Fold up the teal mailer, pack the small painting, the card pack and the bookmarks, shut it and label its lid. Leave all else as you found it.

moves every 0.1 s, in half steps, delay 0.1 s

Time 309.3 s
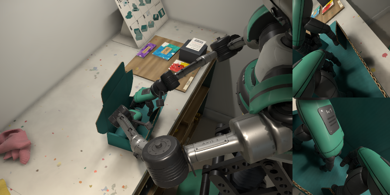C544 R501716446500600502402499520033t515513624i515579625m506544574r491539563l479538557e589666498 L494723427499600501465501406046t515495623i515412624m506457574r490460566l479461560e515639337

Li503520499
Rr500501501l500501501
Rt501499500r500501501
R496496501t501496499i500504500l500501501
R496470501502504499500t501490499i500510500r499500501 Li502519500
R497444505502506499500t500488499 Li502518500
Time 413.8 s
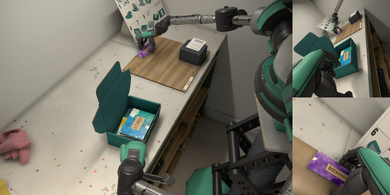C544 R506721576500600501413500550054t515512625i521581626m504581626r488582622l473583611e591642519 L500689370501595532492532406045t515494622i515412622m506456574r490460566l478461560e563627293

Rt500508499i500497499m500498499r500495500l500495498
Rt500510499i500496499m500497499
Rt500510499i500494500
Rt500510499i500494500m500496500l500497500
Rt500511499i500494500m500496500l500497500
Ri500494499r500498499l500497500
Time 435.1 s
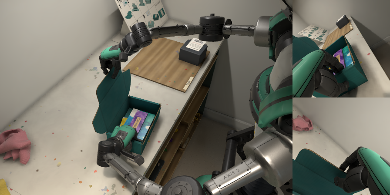C544 R470662444494600503406493533000t515536625i516555626m506544574r490540566l478539560e566633482 L492712403512594532468535412014t516470624i521440625m504441625r487440622l472438610e526641312

Rt500506499 Lt499496500m500501500l501500500
Rt501510496i502489496m500500499r500501499l501500499 Lt500496500m500499500
Rt502520492i504479491m500500497r500500497l501500497 Lt500499500m500501499l501502499
Rt503528487i506471485 Lt501491497i500505499m500505498r500501500
Rm500500497r500500497l501500497 Lt502481493i500510497m500508497r500502499
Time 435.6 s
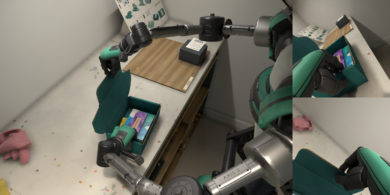C544 R470662444494600503406493533000t515539624i517552626m506544573r490540565l479539559e566633482 L492712403512594532468535412011t515466624i521438625m504442626r487439621l473438610e526641312

Rm500500497r500500497l501500497 Lt503474489i499513495m500510496r501503499
Rm500500497r500500497 Ll500503499
Rm500500497r500500497l500500498 Lm501510495
hold
Rm500500497r500501497l500501498
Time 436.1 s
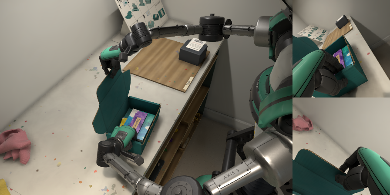C544 R470662444494600503406493533000t515540624i517551625m506544567r490540559l479539554e566633482 L492712403512594532468534412005t515463624i520443624m504443625r488441621l472439609e526641312

hold
Rm500500497l500501498
hold
Rm500501498r499501499l500501499
R501498502
R501496502
Rr500502499
hold
R500498500
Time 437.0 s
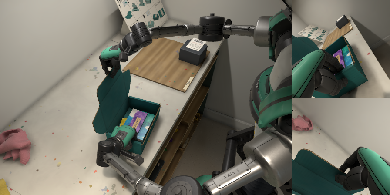C544 R470662444494600503406493533000t515539624i517551625m506545563r490542556l478541551e566633482 L492712403512594532468534412005t515463623i520443624m504443625r488441621l472439609e526641312

R502498499501500502500
R510498497505500515500e513502518
R520498496511500528500
R526500494512500532500
R526504494510500533500
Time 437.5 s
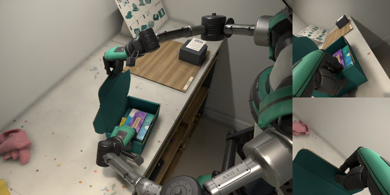C544 R472661443480598508408479533000t515539624i517551625m506545563r490543556l478541551e569634485 L492712403512594532468534412005t515463623i520442624m504443625r488441621l472439609e526641312

R523508493511500535500
R523512493513500534500
R523520493512500532500
R523526496512500532500
R521534497512500532500e525528508
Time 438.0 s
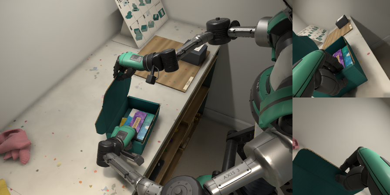C544 R479662440448583519422444528000t515540624i517552626m506545563r490543556l478541551e578642491 L492712403512594532468534412005t515463623i520442624m504443625r488441621l472439609e526641312

R519540497512500532500e522528505
R516548497512500532500t503524489e520532499
R513554500513500531500t503524488
R510558499513500531500
R506558500510502531500
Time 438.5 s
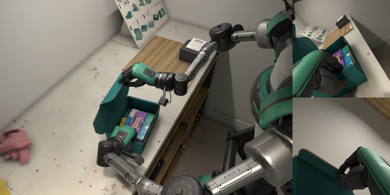C544 R482668439426562526441422520000t515542623i516553626m506545563r490543556l478541551e582648491 L492712403512594532468534412005t515463623i520442624m504443625r488441621l472439609e526642312

R501558502510502531500
R498556504512500529500t503527487
R497544503507500515500
hold
R498522504500502494500
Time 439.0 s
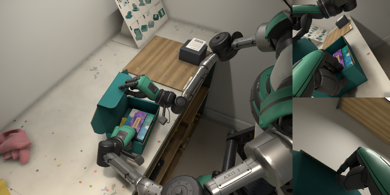C544 R482676439413538531464408513000t515541624i516556627m506545563r490543556l478541551e584656486 L492712403512594532468534412005t515463623i520442624m504443625r488441621l472439609e526641312

hold
Lt502477490m500511495r499503499
R500522503500500494500
R497524505504500505500
R494528505506500516500e493508482
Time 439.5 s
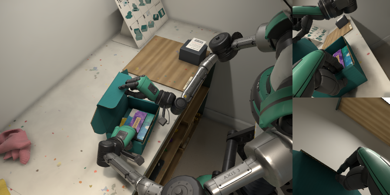C544 R482676439411534531468406511000t515541624i516555627m506545563r490543556l478541551e584657485 L492712403512594532468534412005t515463623i520442624m503443625r487441621l472439609e526641312

R491530505508498522500e489510475
R495526504507498520500e492512475
R519516494503500503500t503525488e506508498
R542508488497500484500e520502523
R552506484495500475500e526500530
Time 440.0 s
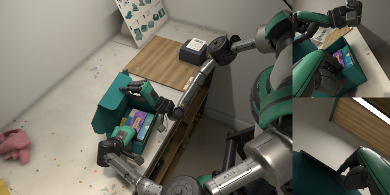C544 R484677438407520531481402506000t515541624i516555627m506545563r490543556l478541551e582658482 L492712403512594532468534412005t515463623i520442624m503443625r487441621l472439609e526641312

R554510486494502474500e528500526
R551514485492502472500e527502522
R546518487494500474500e523502517
R528520492496500480500
R506518500
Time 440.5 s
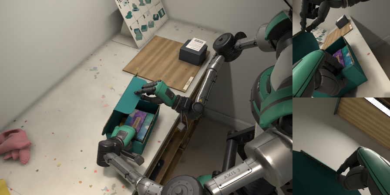C544 R498677434412537529465407512000t515541624i516556627m506545563r490543556l478541551e589658488 L492712403512594532468534412005t515463623i520442624m503443625r487441621l471439609e526641312

hold
hold
L499502498500498500500t501488496i500505498m501506497r500501500l500501500
L499502498500496500500t499500500i500501500m500501500r500501500l499500500
Lt500501500i500499500m500499500r500499500l500499500
L497498497t500501500i500498500m500499500r500498500l500498500
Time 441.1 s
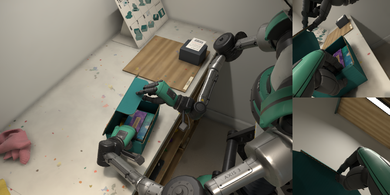C544 R499677433412538529464407512000t515541624i516556627m506545563r490543556l478541551e590658489 L492712403511594532469534411007t514464624i520441624m503442626r486440621l471438609e526641312

L498474491502498499500t500502500i500498500m500498500r500498500l500498500
L496450480503500500500t500503500i500498500m500498499r500498499l500498500
R495510504 L488450449504502505500t500509500i500491500m500490499r500492499l501492500
R498502504500502494500 L479460420505506506500t501514501i501484500m501485498r501491499l500489500
R500498506 L472464403508508509500t501514501i501486499m501487497r501490499l501488500e521478453
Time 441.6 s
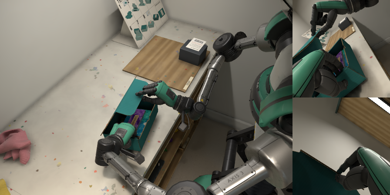C544 R499677433412538528464408512000t517541624i516555626m506545563r490543556l478541551e589658489 L490703397510593535467536413030t514470624i520425626m502426628r486428622l471431609e529637303

R502504509502504496500 L469466403512510511500i501494498m503497495r502494498l501492500e519480460
R512518511503504497500 L465464422515516514500i501503499m503506496r503501499e512486477
R521530503502502499500 L466462458517520517500i501506500m502507498r501502500
R527524495501500502500t504526487 L469464482517522517500t500501500i500507501m500505502r500504501
R532524494501500502500 L471462488517524517500i500508501
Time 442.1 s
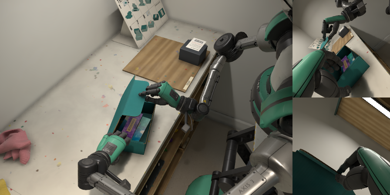C544 R502677432412536530465407511000t515541624i516554626m506545563r490543556l478541551e591659489 L483694380504590544453541422049t515482625i521416624m505420623r488419621l472421609e531634298

R532526491501502502500 L471462488517524520500
R526526491501502502500 L471464485517522520500
R515516493t505527487i506471485 L471464485517522517500r500501500
R506508498 L474468488516520515500
L485480495509512511500
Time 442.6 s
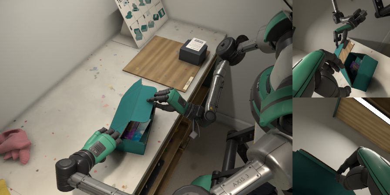C544 R509683430411533530468406510000t516541624i516553626m506545563r490543556l478541551e593662487 L474683376500581559431542442044t515482625i521423625m505423625r488423621l472421609e527634304

hold
L500500500
L500500500500500500500
Rt506527487i506472486
Rt504521491i504478491
Rt501507498i501492498
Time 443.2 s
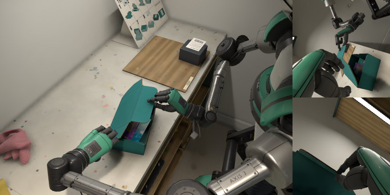C544 R509683430411534530468406510000t516541624i516553626m506545563r490543556l478541551e593662487 L472681376500578562426541448044t515482625i521423625m505423625r488423621l472421609e526634306

Rt500499500i500500499
Rt500499500i500501500
Rt500499500i500501500
Rt500498500i500501500
Rt500495500i499505499m500500502r500499501l500499501
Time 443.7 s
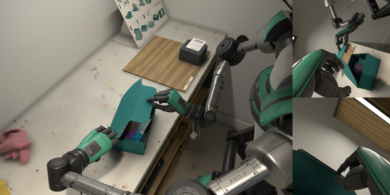C544 R509683430411534530467406510000t516538624i516557627m506545563r490543556l478541551e593663487 L472681376500578562426541447044t515482625i521423625m505423625r488423621l472421609e526634306

Rt500489500i499511498m500499505r500499502l501498503
Rt499485500i499518497m500499504r500498506l500498505
Rt500483500i500521497m500498505r500499504
Rt499490500i500516497m500498504l500500502
Rt500495500i501510498m500500506r500500502l501500502
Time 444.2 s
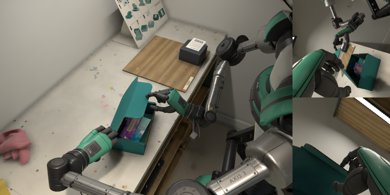C544 R509683430411534530467406510027t515520624i515580623m506543569r490541561l478539556e593662487 L472681376500578562426541447044t515482625i521423625m505423625r488423621l472421609e526634306

Ri500503500 L500500500
Ri500499501r500500502
R504498499i500495502r500500502l500500502
R520494496i500493502r500500502
R539486493i500493502r500500502e506498510
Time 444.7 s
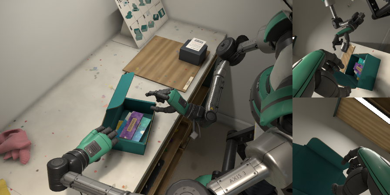C544 R510683430411534530467406510031t515517624i515583624m506543574r490541564l479539559e594663487 L472681376500578562426541447044t515482625i521423625m505423625r488423621l472421609e526634306

R547480497499496493500i500495501
R543476508501492486500r500499501
R529474522502488477500
R517476533501484470500
R511478538501482467500
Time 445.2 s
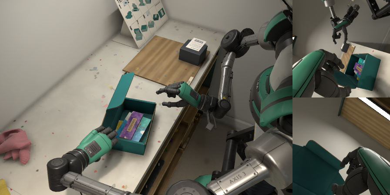C544 R521677433416549523451413506028t515517624i515577625m506543574r490540566l479539559e602655499 L472681376500578562426541447044t515482625i521423625m505423625r488423621l472421609e526634306

R511478538502482469500
R510478536502480469500
R507480539504478470500e554418548
R504484541507474478500
R501490544510470484500
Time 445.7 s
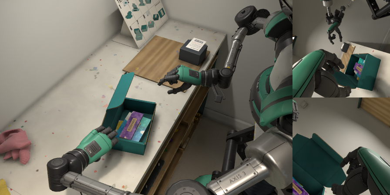C544 R523673442428568511431428493028t515517624i515577625m506543574r490540566l479539559e613639511 L472681376500578562426541448044t515482625i521423625m505423625r488423621l472421609e526634306

R498496547511468488500
R493496548513468491500
R493498548513466491500
R494500545513466491500
R492500546513466491500
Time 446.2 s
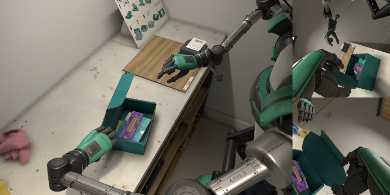C544 R523672454434575498430438464028t515517624i515577625m506543574r490540566l479539559e631623516 L472681376500578562426541447044t515482625i521423625m505423625r488423621l472421609e526634306

R492500546513468491500
R494500542512470492500
R494498536509472492500
R493498535509474492500
R494498539512472492500
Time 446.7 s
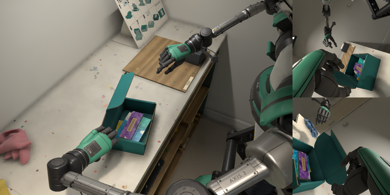C544 R521672466443581489441450437028t515517624i515577625m506543574r490540566l479539559e636617516 L472681376500578562426541447044t515482625i521423625m505423625r488423621l472421609e526634306

R494504542512468492500
R491506539512464495500
R489506533509464498500
R487510527505464503500e454496502
R487512522501464507500
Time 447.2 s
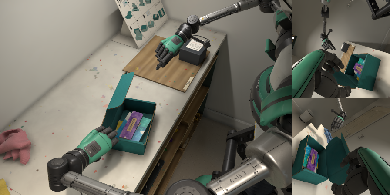C544 R519674475450584479464458417028t515517624i515577625m506543574r490540566l479539559e628616516 L472681376500578562426541447044t515482625i521423625m505423625r488423621l472421609e526634306

R486512520501464507500
R486514520502464509500
R486514520502464509500
R486514520502464506500
R484514519502464506500
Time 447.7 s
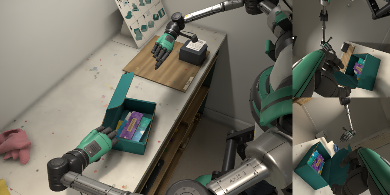C544 R516678480453580463498457410028t515517624i515577625m506543574r490540566l479539559e612618515 L472681376500578562426541447044t515482625i521423625m505423625r488423621l472421609e526634306

R483512520502466509500
R484514521502466509500
R489512518502470506500
R494506508501484502500
hold
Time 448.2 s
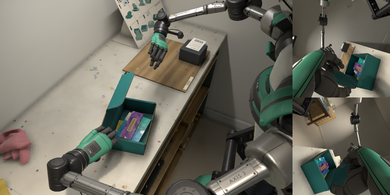C544 R513681485460578452525459412028t515517624i515577625m506543574r490540566l479539559e598622510 L472681376500578562426541447044t515482625i521423625m505423625r488423621l472421609e526634306

hold
hold
B501498503
B505487515
B511474531
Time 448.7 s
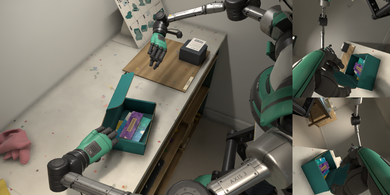C544 R511680484461579452526460412028t515517624i515577625m506543574r490540566l479539559e594622512 L473681374498578563427542446044t515482625i521423625m505423625r488423621l472421609e528634307

B514466541
B514467539
B509477528
hold
hold
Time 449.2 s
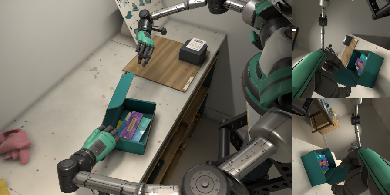C544 R500682490467578447536458417028t515517624i515577625m506543574r490540566l479539559e580622523 L474681377492579561433541438044t515482625i521423625m505423625r488423621l472421609e536634312

hold
hold
hold
hold
hold
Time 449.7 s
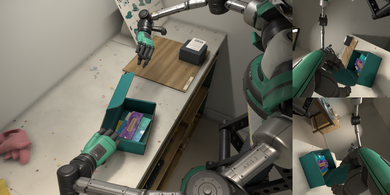C544 R500681488467578447536459416028t515517624i515577625m506543574r490540566l479539559e580622523 L474681375492578561433541438044t515482625i521424625m505423625r488423621l472421609e536634312

hold
hold
hold
R514508470508510491500t500504500i500496500
R528516434517518483500
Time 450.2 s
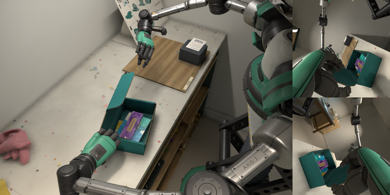C544 R501682484468581450532460414027t515518624i515576625m506543574r490540566l479539559e581621524 L474681374492578562433541438044t515482625i521424625m505423625r488423621l472421609e536634312

R536514419520522480500t500505500i500496500
R536512419520524480500t500504500i500496500
R535514418520524480500t500504500i500496500
R532518417517522480500t500504500i500496500
R525522413517520480500t500504500i500496500
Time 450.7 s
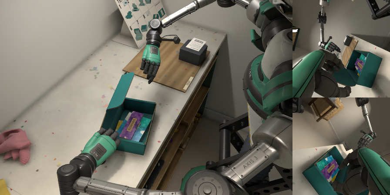C544 R510687463476593472506473404017t515525625i515569625m507543574r490540566l479539559e587615528 L474681374492578562433541438044t515482625i521424625m505423625r488423621l472421609e536634312

R517524406517520480500t500505500i500496500e451468474
R505526401514518483500t500505500i500496500e434466459
R495530402511514485500t500505500i500496500e421476444
R489532401510512487500t500504500i500496500
R486534401510512487500t500505500i500496500
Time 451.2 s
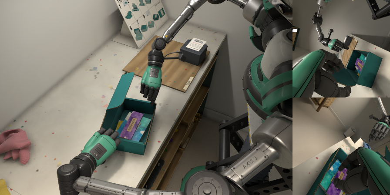C544 R511695437490599487488486402007t516532625i516563625m507543574r490540566l479539559e569608515 L474681374492578561433541438044t515482625i521424625m505423625r488423621l472421609e536635312

R485532400510512487500t499505500i500496500
R486530407508512488500t499505500i500496500
R492518441505506493500t500505500i501496500
Rt500505500i500495500
Rt500505500i500495500
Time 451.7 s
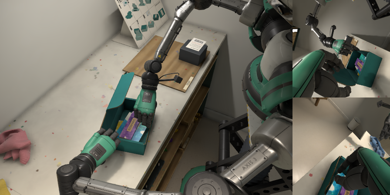C544 R508702419498600494480494402000t515539625i516557626m507543574r490540566l479539559e554606498 L474681374492578562433541438044t515482625i521424625m505423625r488423621l472421609e536635312

Ri500495500
Ri501496500
Rt501511496i502490496m500500499r500500499
R493510492499500498500t503526488i505476488m500500497r500500497l500501498
R480530483498500494500t505538479i507465478l501500497
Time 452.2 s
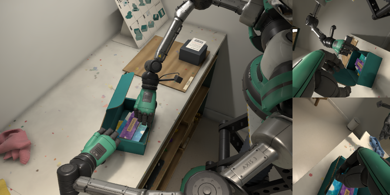C544 R508702419498600493480493402000t515543625i517553626m507543574r490540565l479539559e555606498 L474681374492578562433541438044t515482625i521424625m505423625r488423621l472421609e536635312

R479548481499500493500t506539477i508463476m500500497r500500497l501501497
R487556490500500494500m500500497r500500497l501501498
R496552498m500500497r500500497l500500498
R500544500499500498500t509536478m500500497r500500497l500500498
R501534502m500500497r500500497l500500498
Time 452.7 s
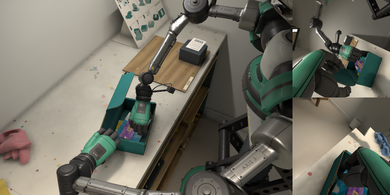C544 R504716416503600492480493402000t510547623i517552625m507543568r490540560l479540554e551620492 L474681374492578562433541438044t515482625i521424625m505423625r488423621l472421609e536635312

R501528504t510535479m500500497r500501497l500501498
R498518510500502503500m500500497l500501498
R499508517m500500497l500501498
R498502520500500503500m500501498r499501499
R498500520501500504500t511532480i506469479m500501498l500501499
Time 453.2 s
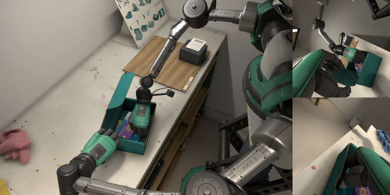C544 R504720419502600492479493402000t509554620i519537619m506545564r490541557l478541552e552623493 L474681374492578562433541438044t515482625i521424625m505423625r488423621l472421609e536635312

R500498518t511526484i504483488r500501499
R500498518501500504500t511524485r500502499
R500500518
R499500517501500504500i504483487
R502490509
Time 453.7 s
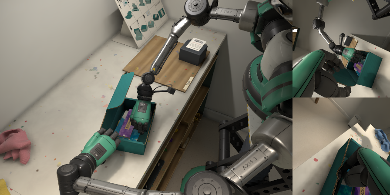C544 R504720424498600493480493402000t509557618i520536618m506546563r490543556l478542551e554622498 L474681374492578562433541438044t515482625i521424625m505423625r488423621l472421609e536635312

R507474496
R511456491i504484488
R512436495
R512422514497496500500
R517418538494492502500
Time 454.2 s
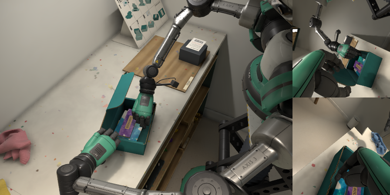C544 R506709423497600493480493402000t509557618i520535617m506546563r490543556l478542551e555614499 L474681374492578562433541438044t515482625i521424625m505423625r488423621l472421609e536635312

R516428562489490509500
R513442583488486513500
R510454594487484516500
R509460597486484517500
R505462598484484519500
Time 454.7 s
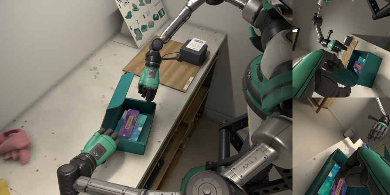C544 R510690446485597481494480402000t509557618i520535617m506546563r490543556l478542551e576611521 L474681374492578562433541438044t515482625i521424625m505423625r488423621l472421609e536635312

R501466599484484521500
R490472598483482520500
R477478596482480518500
R466484590479480518500
R459488585479480518500
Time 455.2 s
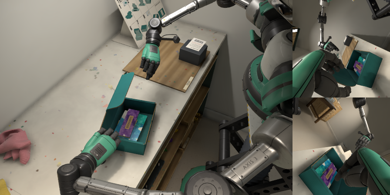C544 R506682471472588461516465408000t509557618i520535617m506546563r490543556l478542551e587618528 L474681374492578562433541438044t515482625i521424625m505423625r488423621l472421609e536635312

R457490582479478518500
R455492583479478518500
R465494564483484514500
R483498530491492508500
hold
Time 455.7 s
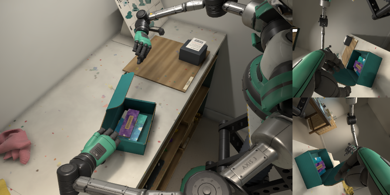C544 R497680487468576444535454418000t509557618i520535617m506546563r490543556l478542551e577625521 L474681374492578561433541438044t515482625i521424625m505423625r488423621l472421609e536635312

hold
hold
Lt500501500i500499501m499501500
Lt500507501i499491502m500509497r500506498l500501500
Lt500517501i497481501m501525480r500522488l503516497
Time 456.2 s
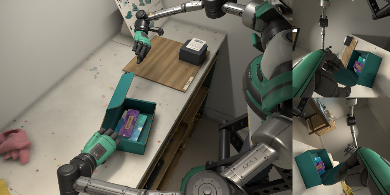C544 R497680487468576443536454418000t509557618i520535617m506546563r490543556l478542551e576626520 L474681374492578562433541438045t515483625i521422626m504424625r488424621l472421609e536635312

Lt500525499i495478498m502531459r501533468l506536481
Lt500522497i495481496m501519461r502527453l506536463
Li498489497m501507473r502513464l506520458
Li499496499m501501489r501503483l502504473
Lm500501495l500499487
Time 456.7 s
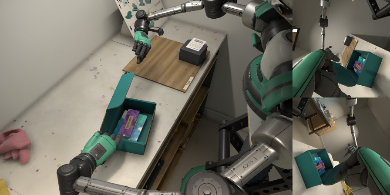C544 R497680487468576443536454418000t509557618i520535617m506546563r490543556l478542551e576626520 L474681374492578562433541438071t515512623i516394624m506456577r490460571l479462564e536635312

Lm500500498r500500498l500499496
Lr500500498
R493504480500502500500t510517490i503489492m500498500r500500501 L501504523502500499500t500489501i499505501r500499496l500500499
R479516447502504499500t507491503i498513505m500498504r500498503l501498503 L500512561503496495500t500484502i499510502
R467522436502504499500t503466507i496537509m500497508r500499505l501498506e474506475 L492516580505496493500t500489501i500512501
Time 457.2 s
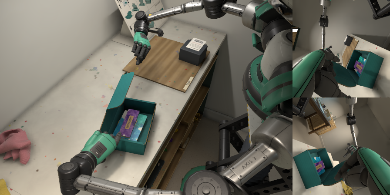C544 R495681482467576444534455418000t509554619i519537618m506546564r490542557l478541552e574626519 L474682380492578562435543438059t515502624i515401625m506456575r490460567l479461560e535636314

R461518452t502453506i495548508m500498509r500499505l501498507 L482514571505496496500t500494500i500506500e480520551
R460510471500502500500i496543506 L473508552503498497500t500497500i500503500e479516555
R464508486t505475500i499523499r500500502l500499503 L470508533e476506555
R464504494m500500502r500500502 L466502521t500492501i500509501m500500498r500500499l500500499
R464500494r500500502 L463502518t500499500i500501500m500500499r500500499l499500500
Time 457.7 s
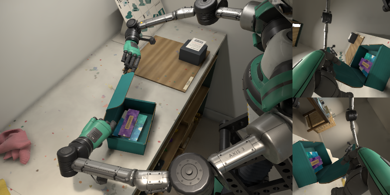C544 R485685475467577445533454417043t513507625i515587626m506543573r490541563l479539559e566629511 L468685393494576564437547438048t515496625i515408626m506456575r490460566l479461560e530639326

R472502495r500500502 L473502515t500497500i500502500l500501500
R487502498 L488500508t501489499i501510500m500500498r500499498l500500498
Rr500499501 Lt500500499i501500500m500500501r500500501l501500500
Rr500499501 Lt500506500i500497500r500500501
Li499494499
